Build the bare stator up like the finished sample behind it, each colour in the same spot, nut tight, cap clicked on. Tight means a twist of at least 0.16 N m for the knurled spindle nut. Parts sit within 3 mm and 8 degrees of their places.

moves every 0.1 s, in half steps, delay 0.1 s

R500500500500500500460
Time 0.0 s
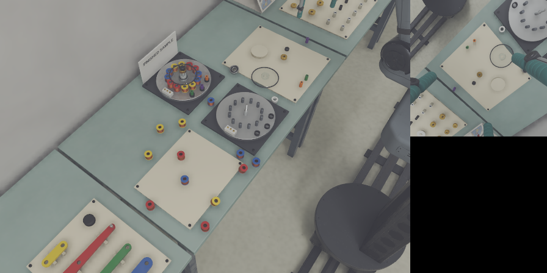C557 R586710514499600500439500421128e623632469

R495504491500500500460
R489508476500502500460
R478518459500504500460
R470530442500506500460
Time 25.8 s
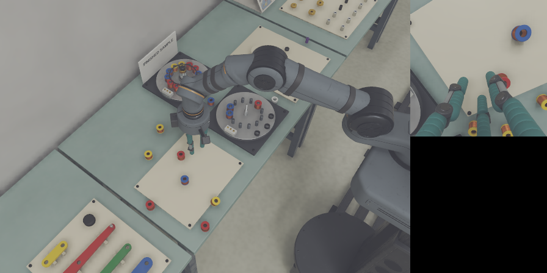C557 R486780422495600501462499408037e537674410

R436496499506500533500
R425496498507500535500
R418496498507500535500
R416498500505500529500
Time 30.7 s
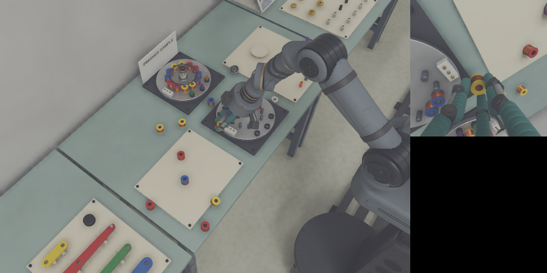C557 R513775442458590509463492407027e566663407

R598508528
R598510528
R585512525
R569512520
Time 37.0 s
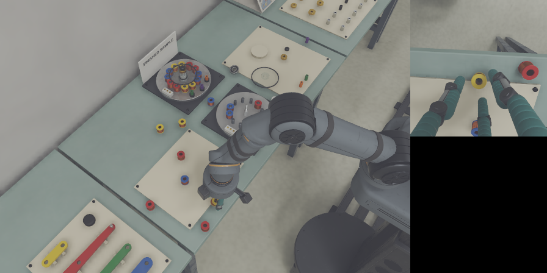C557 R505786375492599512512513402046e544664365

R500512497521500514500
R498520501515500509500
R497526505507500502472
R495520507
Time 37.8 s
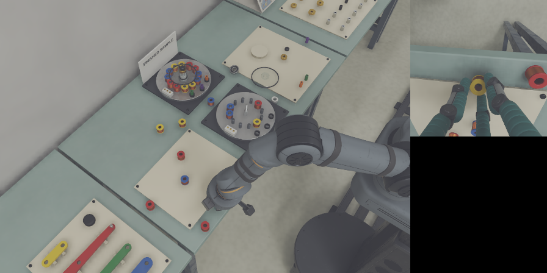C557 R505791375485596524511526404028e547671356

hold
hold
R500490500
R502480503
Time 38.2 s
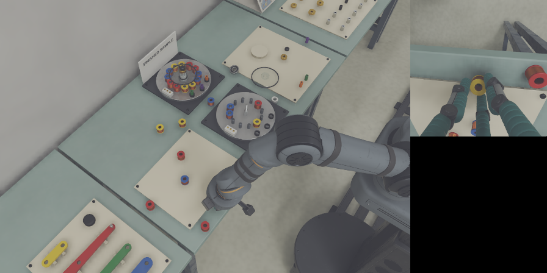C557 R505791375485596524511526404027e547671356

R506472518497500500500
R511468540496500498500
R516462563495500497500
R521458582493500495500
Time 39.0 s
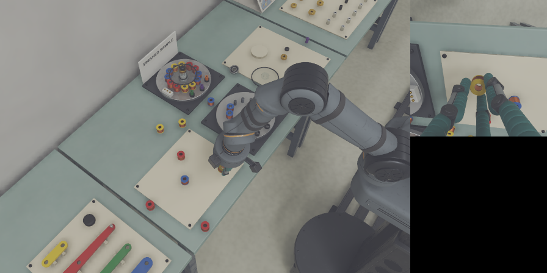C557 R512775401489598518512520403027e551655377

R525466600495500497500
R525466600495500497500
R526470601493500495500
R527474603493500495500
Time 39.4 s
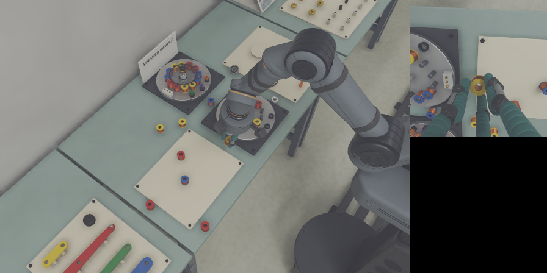C557 R518768423491599514512515402027e555649395

R527478603493500498500
R527482603494500499500
R526486604495500497500
R526492604495500497500
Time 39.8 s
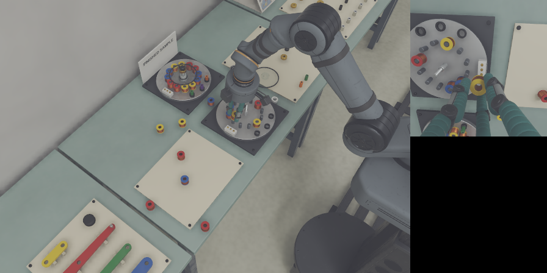C557 R524763446494599509512510401026e560647413

R527502606495500497500
R526512604496500498500
R524532596496500498500
R521550582496500498500
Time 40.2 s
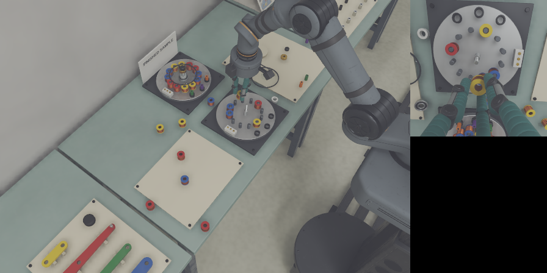C557 R529764469497600505513505401026e563652431

R515558555496500498500
R507556528496500498500
R503540510499500498500
R500522500499500498500
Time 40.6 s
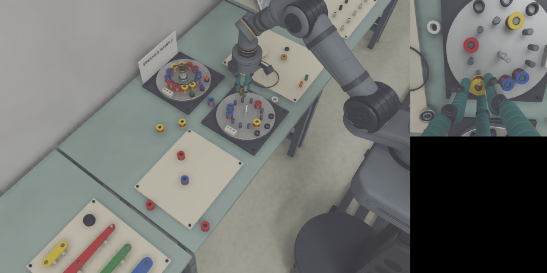C557 R532777480500600500513500401026e563664445

R499510498
hold
hold
hold
R502504499503500490500
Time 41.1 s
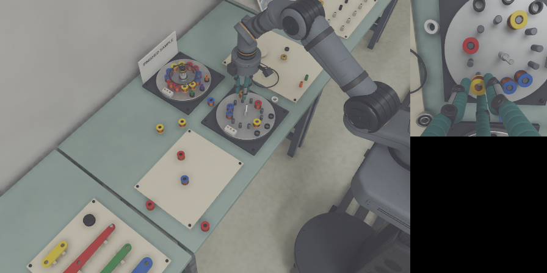C557 R532779480500600500513500401026e562667447

R502510499504500482500
R499516498502500486500
R499520498501500494500
R502524499
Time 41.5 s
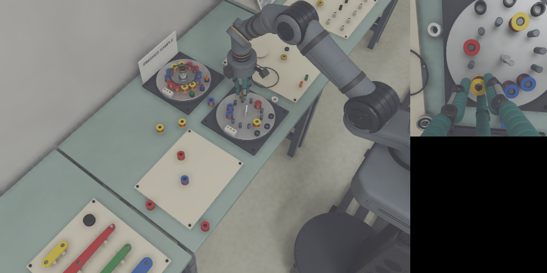C557 R532781480509600501513500401026e558671446

R502526499
R500520500
R500514500500500500515
R500506500500500500508
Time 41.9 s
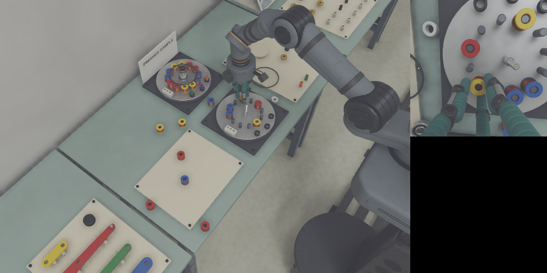C557 R532786480509600501513500401026e557674447

hold
R500500500
hold
hold
hold
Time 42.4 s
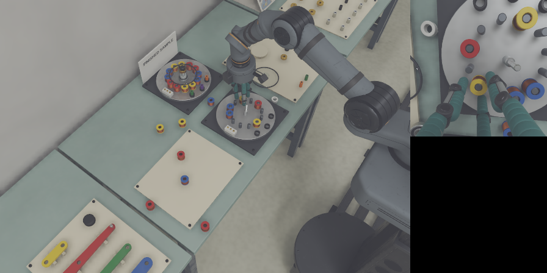C557 R532787480509600501513500401035e557675447

R500492500
R500484500
R500476500
R500470497500500500511
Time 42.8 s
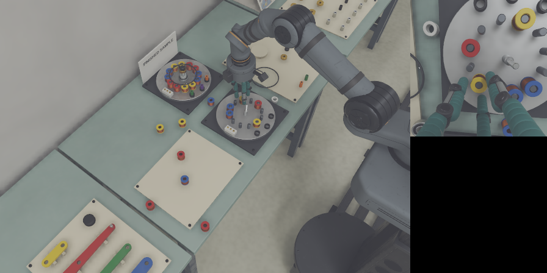C557 R532784480509600501513500401035e557674446

R496454495501496502500
R490440487500494503500
R477428470499492506500
R462424451499490506500
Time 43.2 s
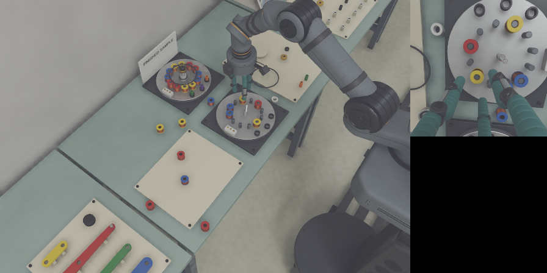C557 R531773478507600502516501401046e559666444

R450432435499490506500e492460438
R443446428499492506500e486470437
R440458423499492506500
R437466422499490506500
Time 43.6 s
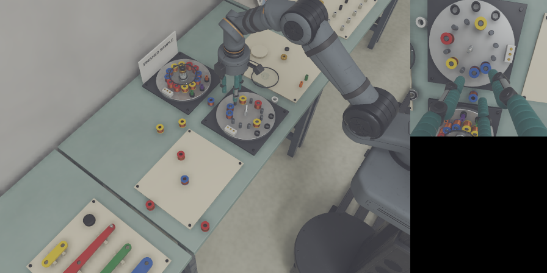C557 R519759463501600503523502403046e558656431

R436474421501490507500
R435478416501490507500
R435482414501490507500
R433488415501490507500
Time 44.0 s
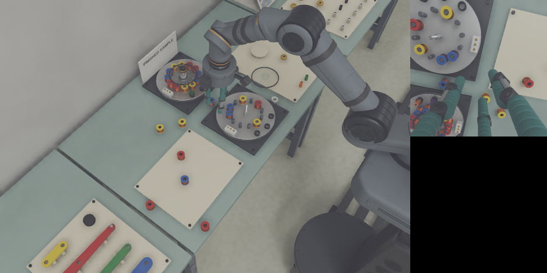C557 R505753445496600503530504405046e554653419

R433494418501490507500
R433498418501492507500
R434500415499492508500
R432502413499490508500
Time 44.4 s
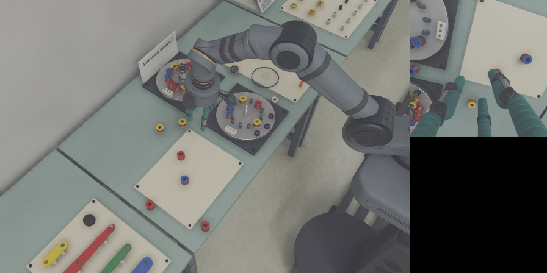C557 R491752426491600503536506407046e549654407

R433508415501490507500
R432512416501490507500
R433518418499490508500
R433522418500490510500
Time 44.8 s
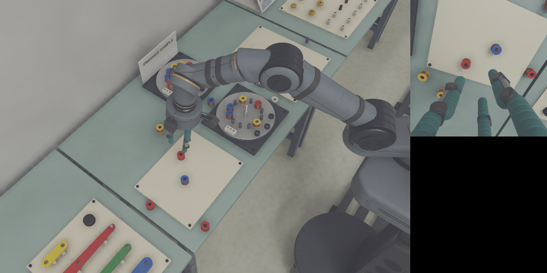C557 R476754407486599502543508410046e542660396

R434526419500490510500
R437532420502490509500
R438542424502490509500
R442548429500490510500
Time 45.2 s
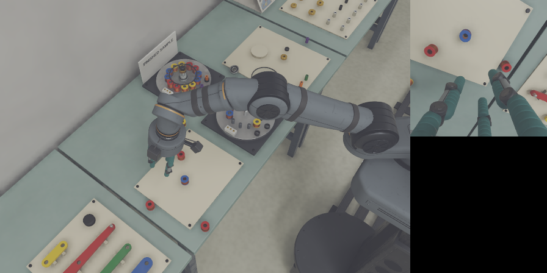C557 R462760389481598502549511413046e535672386

R456542450499492508500
R472534471499494506500
R479528483499496506500
R478528482
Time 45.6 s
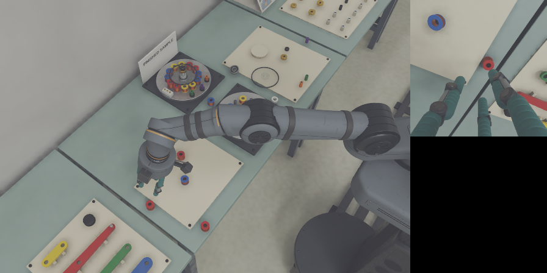C557 R455769379477597500553513416046e530687380

R478530479501496504500
R484542480501494504500
R486550483501492507500
R488542491499492506500e501520492
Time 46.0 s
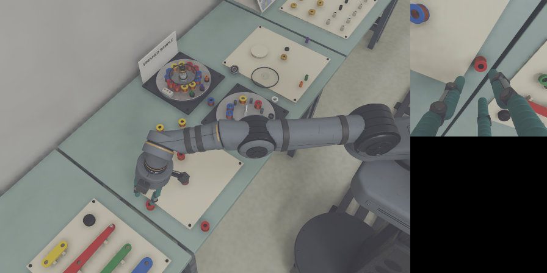C557 R451777374474596500555515418046e529700377

R493526498499494506500
R496512501
hold
hold
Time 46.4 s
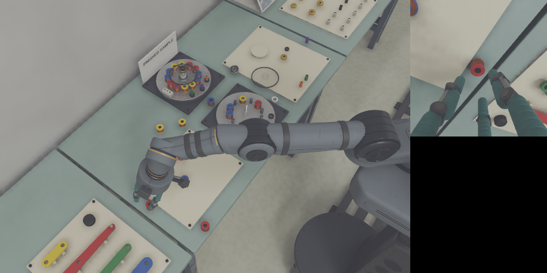C557 R450782373471596499558517420046e529701376

hold
hold
hold
R506522498
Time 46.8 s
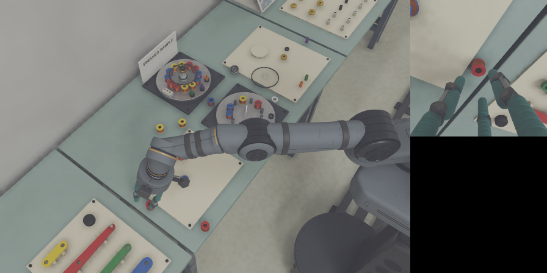C557 R450782374470596499558517420046e529701376

R509544495
R506546495
R502536499501498502472
R500520500
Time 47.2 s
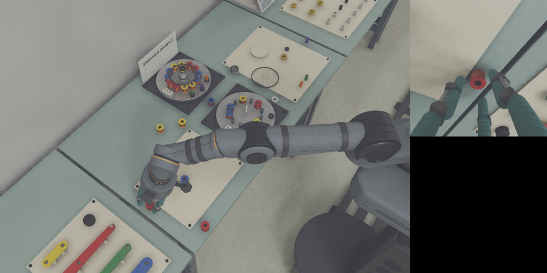C557 R451790373470596499558517420046e530704375

R500508500
hold
hold
R500502500
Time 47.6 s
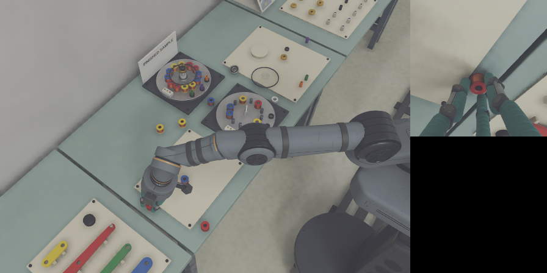C557 R451792373470595499558518421028e530705375

hold
hold
hold
R500492500
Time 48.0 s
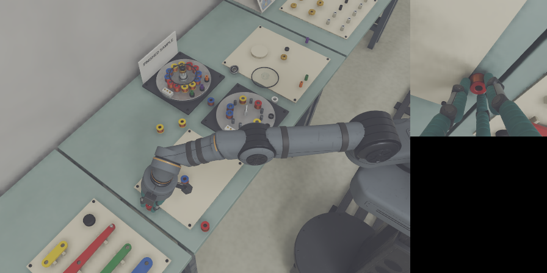C557 R451792373470595499558518421027e530705375

R501480502
R513468513
R531464529
R551462549
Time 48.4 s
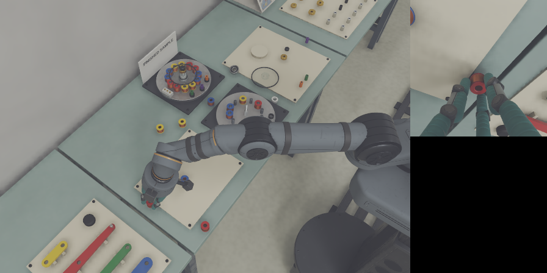C557 R453787375469595499558518421027e530698375

R569464563499500498500
R578470571
R581476574
R582482576e536444543
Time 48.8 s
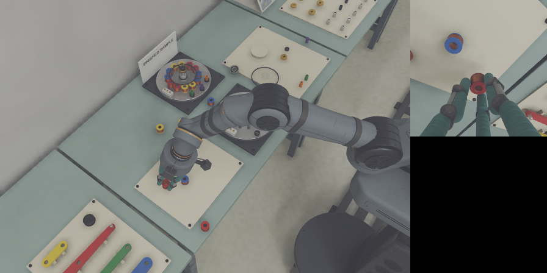C557 R467780389468595499558518420027e535676382

R583486577
R582488576
R582490578
R580492577
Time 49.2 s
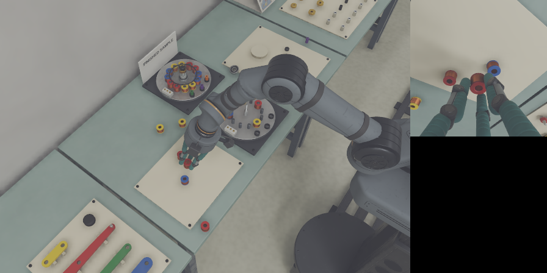C557 R484776406469595499558518421027e544664392

R580492577
R582496576
R580498577
R580500577
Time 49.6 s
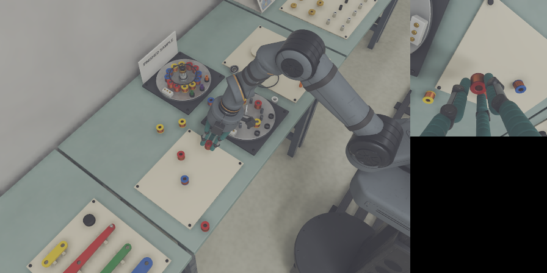C557 R502775423469595499558518420027e553658404

R580504577
R579508575
R577510572
R564512559499500498500
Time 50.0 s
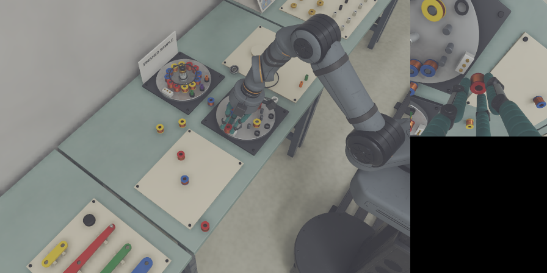C557 R519775441469595499558518421027e563656416

R547514544
R529512528
R515508516
R506504508
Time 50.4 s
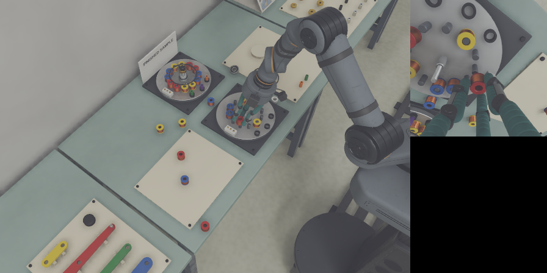C557 R529778449470595498558517421027e569658424

R502502503
hold
hold
R502506499
R503512500
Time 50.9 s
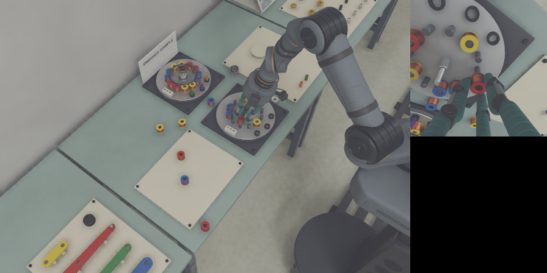C557 R529779450470595499558517421027e569659425

R501516502
R500518500
R500522500
R502524499
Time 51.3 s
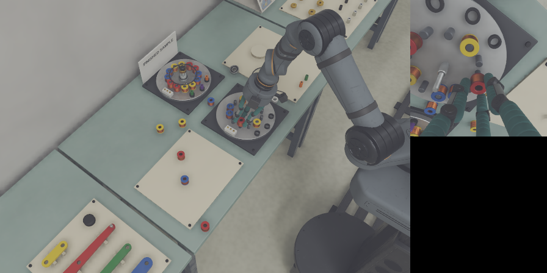C557 R529782450470595498558517421027e569662426

R502520499
R502514499500500500515
R502508499500500500508
hold
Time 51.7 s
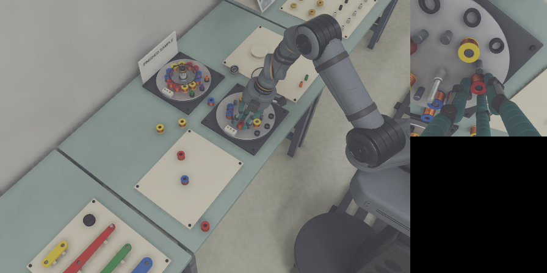C557 R529786450470595498558517421027e568665427

hold
hold
hold
R500492500
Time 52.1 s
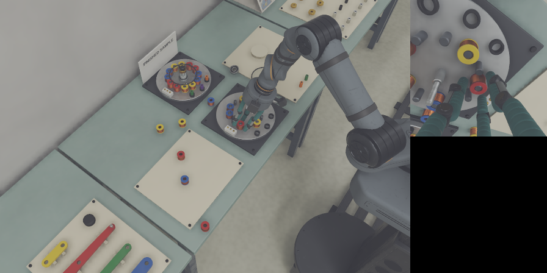C557 R529787450470595498558517421035e568666427

R500484500
R498476501
R496470501500502500511
R477470503500500497500
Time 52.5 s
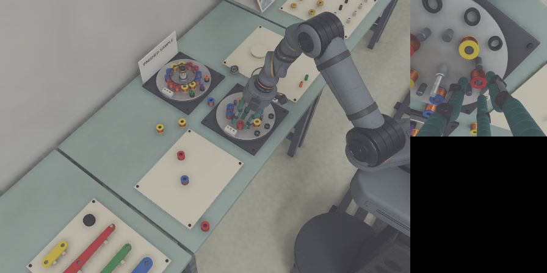C557 R529783450470595499558518421035e569663426

R451476505502500496500
R425482511503500495500
R409486513503500495500
R403490512503502495500
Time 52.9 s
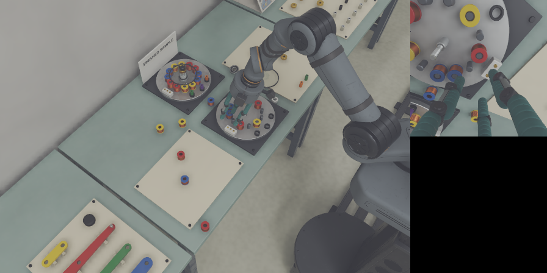C557 R517777452473596500559517421046e563660425

R403494512505502496500
R403500510505500496500
R403504510505500496500
R403510512505500496500
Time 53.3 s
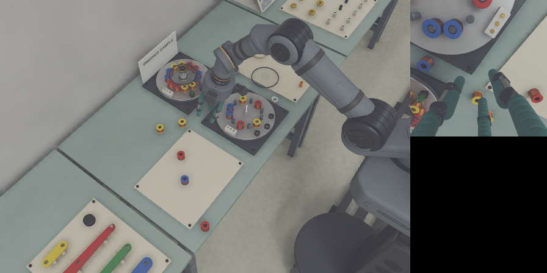C557 R496777454478597503559516421046e551667425

R406516513505500496500
R422520510503500498500
R441520508504502499500
R463516508504502499500
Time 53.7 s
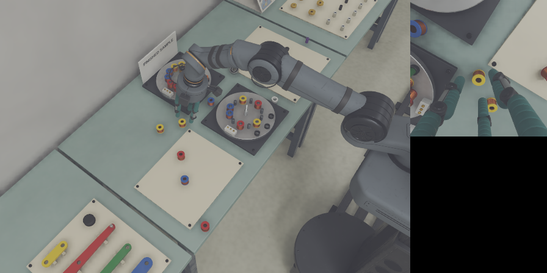C557 R478780456483598506559515421046e541686426

R480512503
R490506503
hold
hold
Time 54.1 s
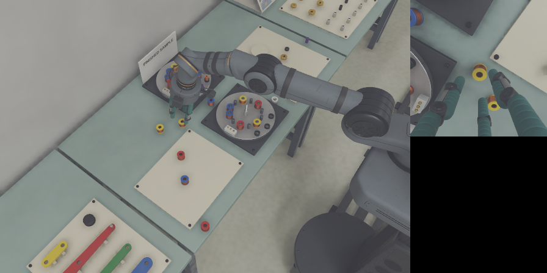C557 R474782456483598507559516421046e539697426

hold
hold
R502522499
R504542499501500502500
R502546499
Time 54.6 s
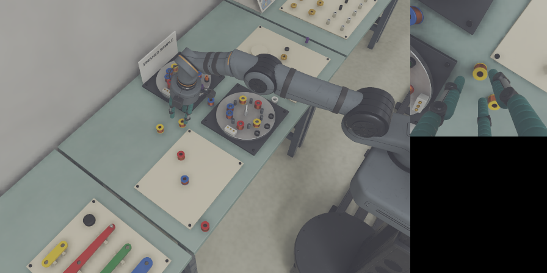C557 R474784456483598507559516421046e539698426

R500536500501500502471
R500520500
R500508500500500500500
hold
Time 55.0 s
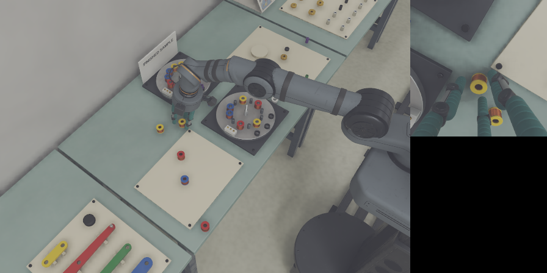C557 R475792456482598508559517421039e539702426

hold
hold
R498492501
R501480502
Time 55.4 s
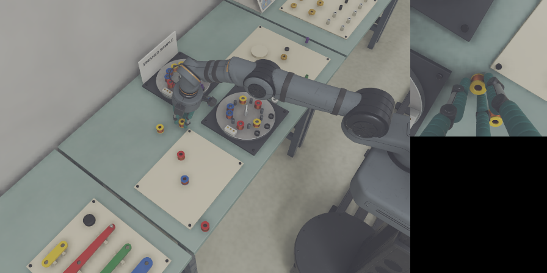C557 R475792456482598508559517421027e539703426

R515470506
R533464513
R557460521e524416502
R577458526
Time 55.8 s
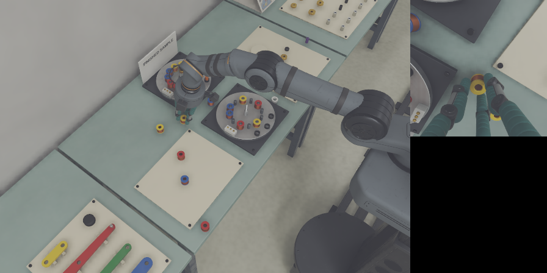C557 R478786458482598508559518421026e540692426

R587462531
R593468534
R595476537
R594482536
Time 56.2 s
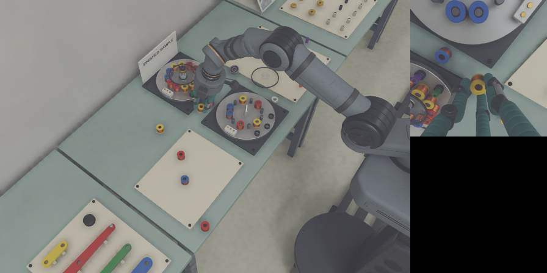C557 R496778465481598509559518421026e549674429

R594490536
R593498534
R576506529
R557512521
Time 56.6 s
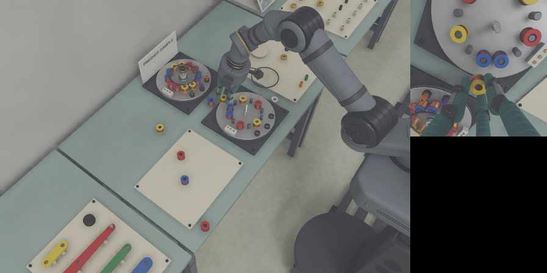C557 R516776473481598509559518421026e560664434

R535514513
R518512506
R507506502
hold
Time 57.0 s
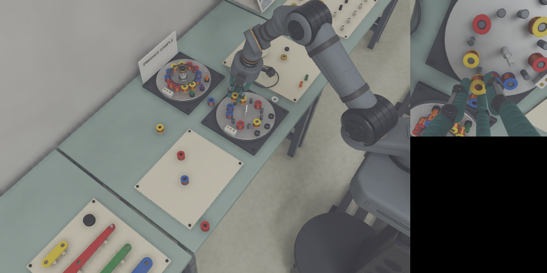C557 R525778476482598508559517421026e564664438

hold
hold
R499506498491498489500
R500510500487498480500
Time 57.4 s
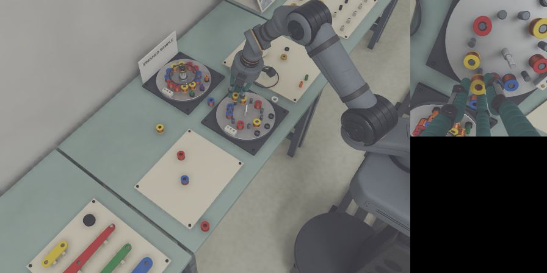C557 R525779476483598507559516421026e564664438

R500516503490500485500
R501520502
R503522498
R502524499
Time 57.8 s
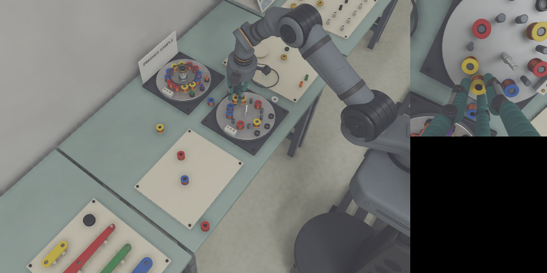C557 R525782477492600501560506421026e560670442

R500522500
R500516500499500498515
R500506500500500500509
hold
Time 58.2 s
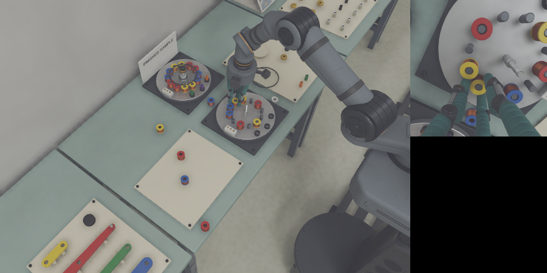C557 R525786477492600501561506421028e560673443

hold
hold
hold
R500486500
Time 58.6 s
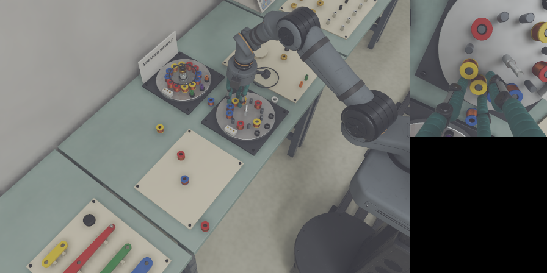C557 R525786477492600502560506421035e560673443

R498472497500502500511
R482466481499506498500
R464470460499510498500
R444478438500516497500
